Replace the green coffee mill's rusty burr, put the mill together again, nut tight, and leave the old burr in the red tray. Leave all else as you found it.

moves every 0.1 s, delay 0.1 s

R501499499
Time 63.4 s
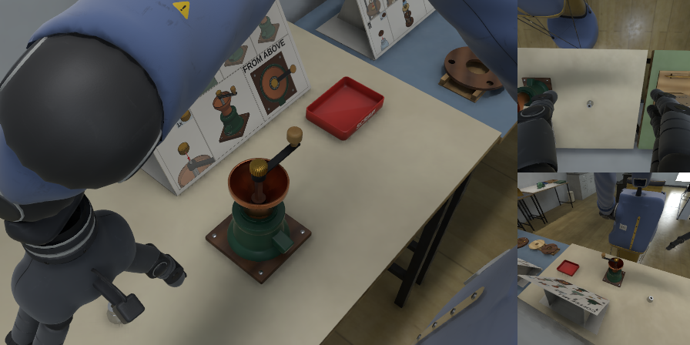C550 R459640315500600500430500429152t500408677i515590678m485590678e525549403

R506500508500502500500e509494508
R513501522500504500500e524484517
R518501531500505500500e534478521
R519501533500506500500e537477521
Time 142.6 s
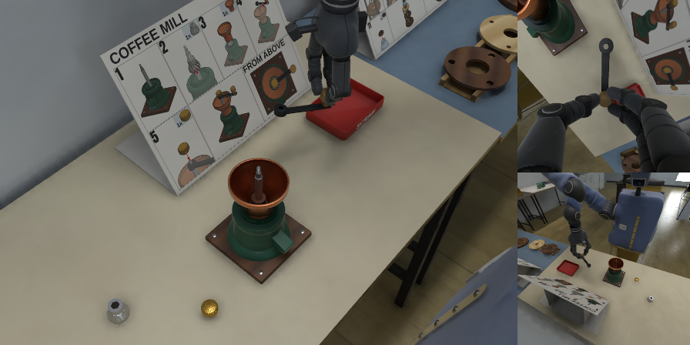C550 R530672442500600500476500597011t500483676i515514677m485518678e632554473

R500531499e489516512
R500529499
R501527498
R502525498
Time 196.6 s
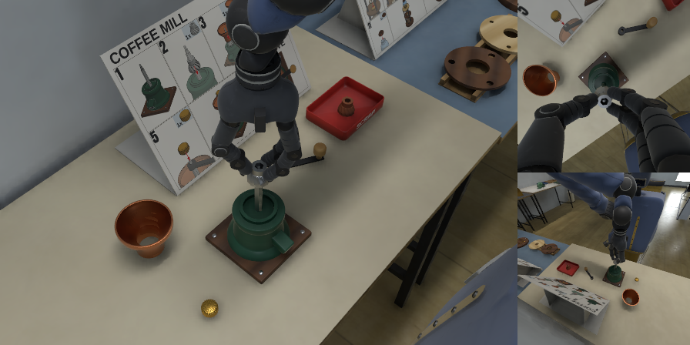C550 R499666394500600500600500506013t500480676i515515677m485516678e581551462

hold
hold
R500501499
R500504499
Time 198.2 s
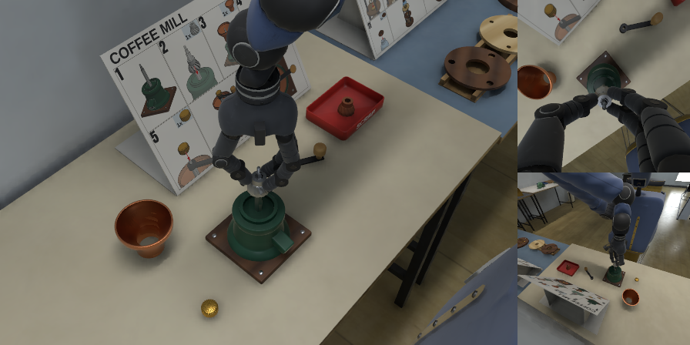C550 R499672394500600500600500506013t500480676i515515677m485516678e578553463

R500503498
R500506498
R500508498
R500509498
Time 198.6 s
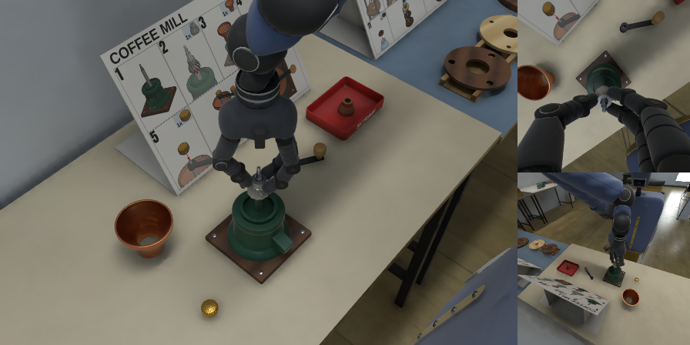C550 R499674394500600500600500506013t500480676i515515677m485516678e577554463

R500510498
R500511498
R500510498
R500509498
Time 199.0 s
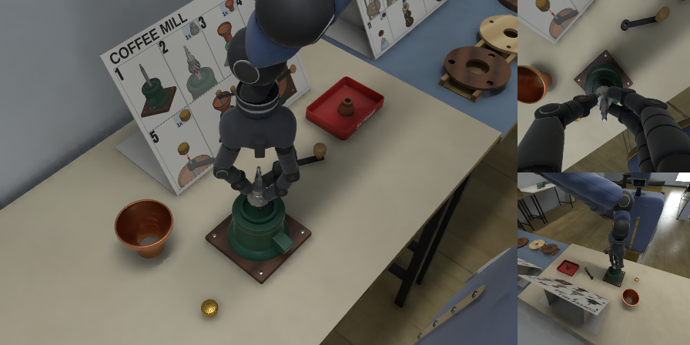C550 R499679394500600500600500506013t500480676i515515677m485515678e575557465

R500508498
R500507498
R500506498e499504503
R500506498e499503503
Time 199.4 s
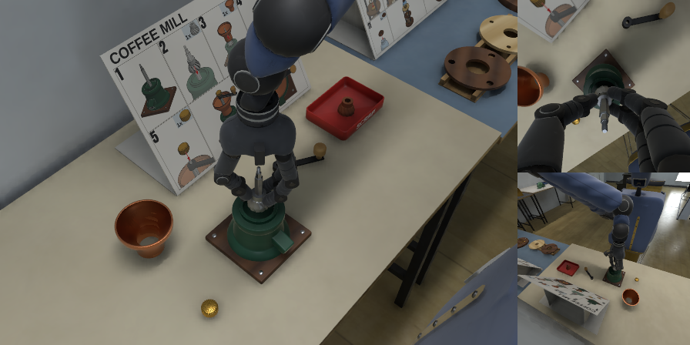C550 R499683394500600500600500506013t500480676i515515677m485516678e573559466

R500505498
R500503498
R500501498
hold
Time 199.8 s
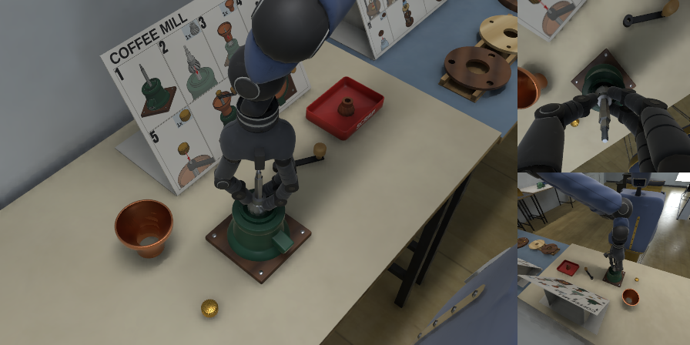C550 R499685394500600500600500506013t500480676i515515677m485516678e571560466

hold
R500500498
R500502498
R499503498
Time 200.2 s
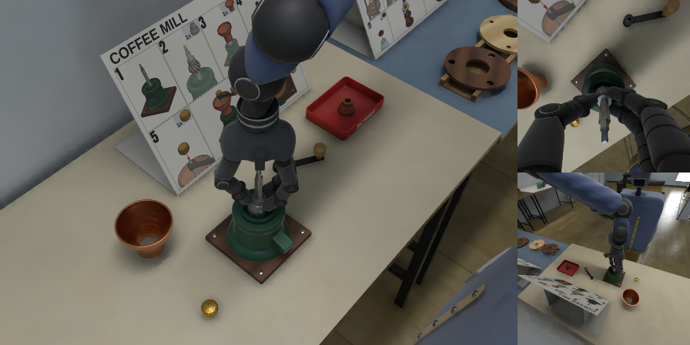C550 R499686394500600500600500506013t500480676i515515677m485515678e571560466

R499502498t500507498i500494498m500493498
hold
hold
Rt500504499i500497499m500496499
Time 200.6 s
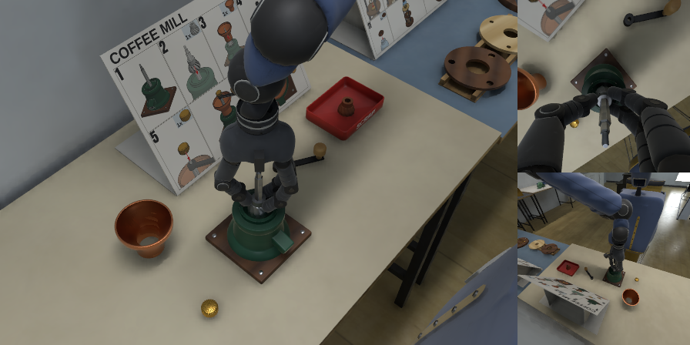C550 R499686394500600500600500506013t500479676i515515677m485516678e571560466

R500499498t500500499i500500501m500500499
Rt500499500i500502500m500502500
Rt500497500i500503500m500503500
Rt500496500i500504500m500504500
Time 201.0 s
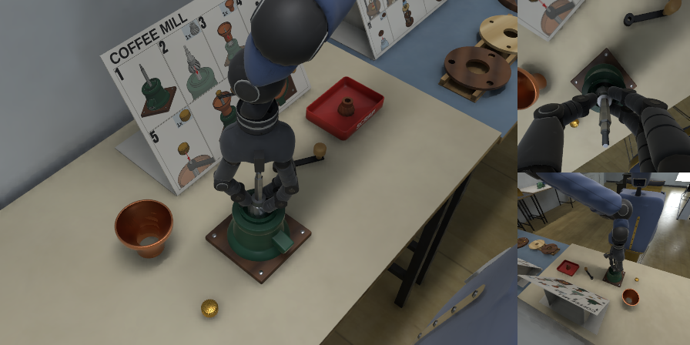C550 R499686394500600500600500506016t500478676i515516678m485517678e571561466

Rt500492500i500510500m500509500
Rt500492500i500513500m500511500
Ri500510500m500509500
hold
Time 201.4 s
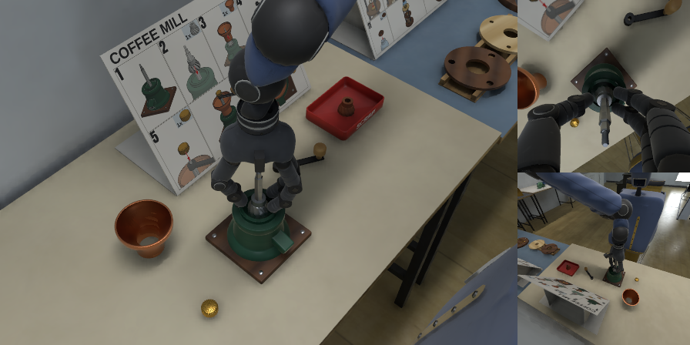C550 R499686394500600500600500506035t500470676i515527678m485527678e571561466

hold
R500493499t500496500i500504500m500505500
R500486499t500488500i500512500m500513500
R500481499t500480500i500520500m500520500
